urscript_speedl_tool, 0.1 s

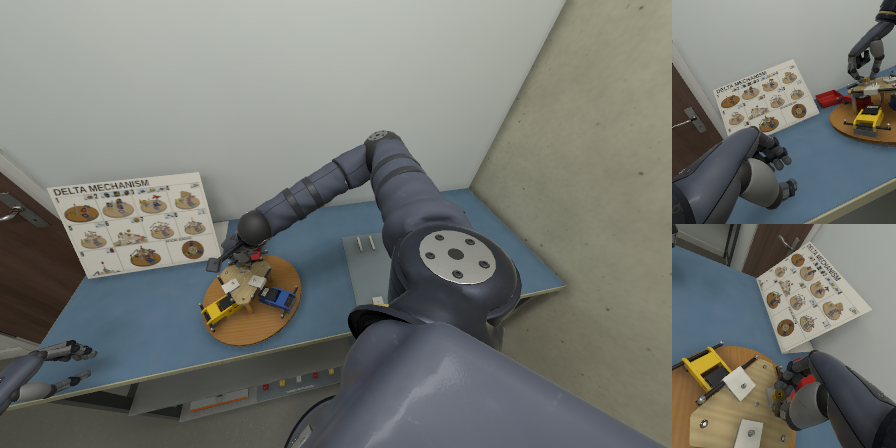R -261 534 363, 1 100 0, -84 1 54, 11, tips 14 33 124, 24 61 125, 6 59 124, -10 42 56, -22 42 51. L -545 560 120, 27 88 38, 19 34 -92, 20, tips 15 -30 124, 21 -64 126, 4 -64 125, -12 -65 122, -27 -67 110. Base. Head -55 46. Camera 661, 0 72 70, 100 0 0

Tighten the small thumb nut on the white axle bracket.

speedl(in_tool([0.003, 0.001, -0.006, -0.01, 0.01, 1.92]), a=5) # right
rq_move(255) # right
set_thumb([0.000, 0.000, 0.000]) # right
set_index([0.000, 0.000, 0.000]) # right
set_middle([0.000, 0.000, 0.000]) # right
set_ring([0.000, 0.000, 0.000]) # right
set_little([0.000, 0.000, 0.000]) # right
speedl(in_tool([0.000, 0.000, 0.000, 0.00, 0.00, 0.00]), a=5) # left
rq_move(203) # left
set_thumb([0.000, 0.000, 0.000]) # left
set_index([0.000, 0.000, 0.000]) # left
set_middle([0.000, 0.000, 0.000]) # left
set_ring([0.000, 0.000, 0.000]) # left
set_little([0.000, 0.000, 0.000]) # left
set_base([0.000, 0.000, 0.00])
set_head([0.00, 0.00])
